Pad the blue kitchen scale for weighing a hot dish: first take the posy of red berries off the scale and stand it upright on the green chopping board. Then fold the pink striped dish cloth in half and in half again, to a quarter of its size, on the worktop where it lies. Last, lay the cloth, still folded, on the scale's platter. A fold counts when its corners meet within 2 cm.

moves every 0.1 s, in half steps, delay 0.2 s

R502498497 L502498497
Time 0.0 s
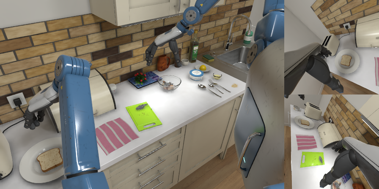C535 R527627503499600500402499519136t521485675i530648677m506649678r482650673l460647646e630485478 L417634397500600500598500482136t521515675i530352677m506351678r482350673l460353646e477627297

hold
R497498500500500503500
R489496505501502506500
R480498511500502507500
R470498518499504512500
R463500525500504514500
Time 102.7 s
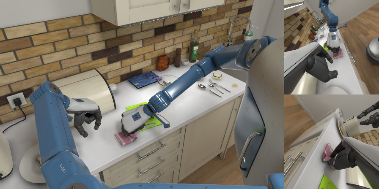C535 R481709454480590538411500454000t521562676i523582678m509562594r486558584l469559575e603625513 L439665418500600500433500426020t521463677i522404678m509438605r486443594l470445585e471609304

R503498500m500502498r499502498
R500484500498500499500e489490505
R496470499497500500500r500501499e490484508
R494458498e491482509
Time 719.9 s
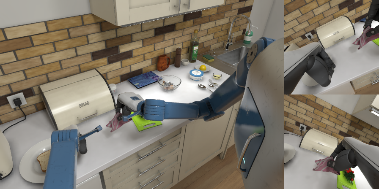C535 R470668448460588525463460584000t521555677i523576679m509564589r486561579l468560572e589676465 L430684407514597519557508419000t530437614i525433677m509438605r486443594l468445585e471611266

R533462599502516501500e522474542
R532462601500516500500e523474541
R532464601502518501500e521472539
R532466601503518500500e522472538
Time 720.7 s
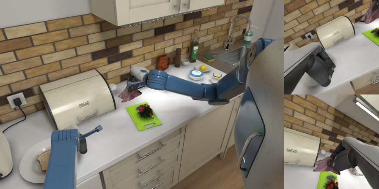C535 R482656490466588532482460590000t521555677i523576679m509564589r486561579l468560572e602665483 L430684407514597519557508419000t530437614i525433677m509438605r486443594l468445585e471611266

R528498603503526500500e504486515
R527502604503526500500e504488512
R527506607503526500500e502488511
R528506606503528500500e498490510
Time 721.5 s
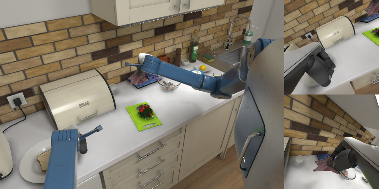C535 R493657534479588541512460591000t521555677i523576679m509564589r486561579l468560572e609659490 L430684407514597519558508419000t530437614i525433677m509438605r486443594l468445585e471611266

R527508604502526501500e478488511
R527510604503526500500e474488513
R525514600503526500500e468490511
R523516597503526500500e464488509
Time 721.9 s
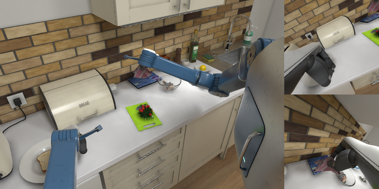C535 R499659556486589544528461588000t521555677i523576679m509564589r486561579l468560572e607656492 L430684407514597519558508419000t530437614i525433677m509438605r486443594l468445585e471611266

R521520588503526500500e459490506
R520524580506526499500e453492504
R517528573506526499500t503525491e447494502
R515530572503528500500e442490503
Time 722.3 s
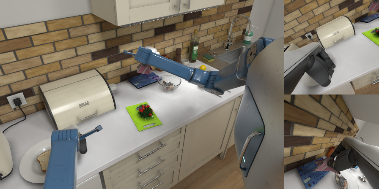C535 R503664575495589546543460581000t520555677i523575679m509564589r486561579l468560572e601654494 L430684407514597519558508419000t530437614i525433677m509438605r486443594l468445585e471611265

R515532572503528500500
R515532569503526500500
R512528560504522498500
R509520546503516500500
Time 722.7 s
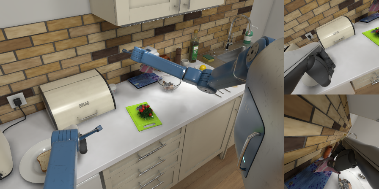C535 R507670591504588547557459571000t520555677i523575679m509564589r486561579l468560572e592652495 L430684407514597519558508419000t530437614i525433677m509438605r486443594l468445585e471611265

R506510523503510500500
hold
R501496496
hold
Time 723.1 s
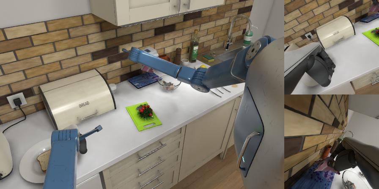C535 R508674600510588547564458565000t520555677i523575679m509564589r486561579l468560572e583649495 L430684407514597519557508419000t530437614i525433677m509438605r486443594l468445585e471611265

hold
hold
hold
hold
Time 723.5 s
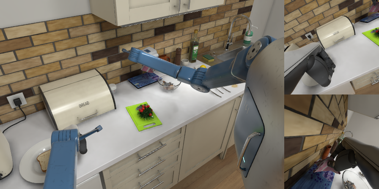C535 R508674599510587548564458564000t520555677i523575679m509564589r486561579l468560572e583649495 L430684407514597519558508419000t530437614i525433677m509438605r486443594l468445585e471611265

hold
hold
hold
hold
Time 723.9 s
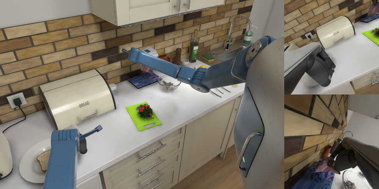C535 R508674599510587548564458564000t520555677i523575679m509564589r486561579l468560572e583649495 L430684407514597519557508419000t530437614i525433677m509438605r486443594l468445585e471611265

R514506508503500500500
R525514517504500498500
R533522523504500498500
R528522520504500498500
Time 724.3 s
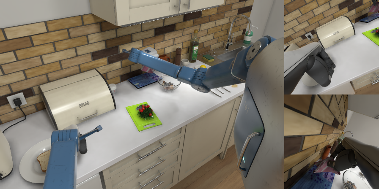C535 R510675601510587548564457564000t520555677i523575679m509564589r486561579l468560572e583649495 L430684407514597519557508419000t530437614i525433677m509438605r486443594l468445585e471611265

R513524506505500496500
R496524492503500495500
R483524483505500496500
R481522482505500496500
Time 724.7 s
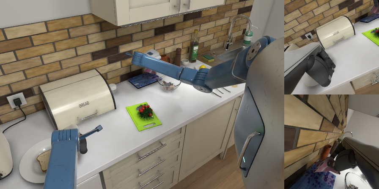C535 R514681604512585551563454563000t520555677i523575679m509564589r486561579l468560572e586650495 L430684407514597519557508419000t530437614i525433677m509438605r486443594l468445585e471611265

R482522480
R484520481504500498500
R485520480504500498500
R485522480503500495500e472500490
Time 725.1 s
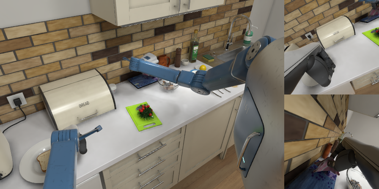C535 R509686601514584553561451562000t520555677i523575679m509564589r486561579l468560572e582652493 L430684407514597519557508419000t530437614i525433677m509438605r486443594l468445585e471611265

R482520480
R485518482504500498500
R489510488 L502498497
hold
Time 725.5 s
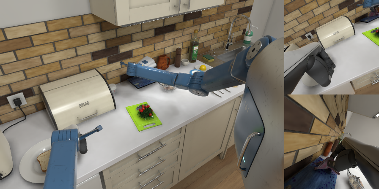C535 R506691598517582555560448560000t520555677i523575679m509564589r486561579l468560572e579653491 L430684407514597519557508419000t530437614i525433677m509438605r486443594l468445585e471611265

hold
hold
hold
hold
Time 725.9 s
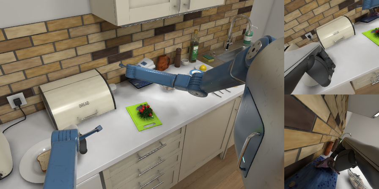C535 R505692597517582555560447560000t520555677i523575679m509564589r486561579l468560572e578654490 L430684407514597519557508419000t530437614i525433677m509438605r486443594l468445585e471611265

hold
R502494497
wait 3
R497504493502500497500
R491510491503500495500
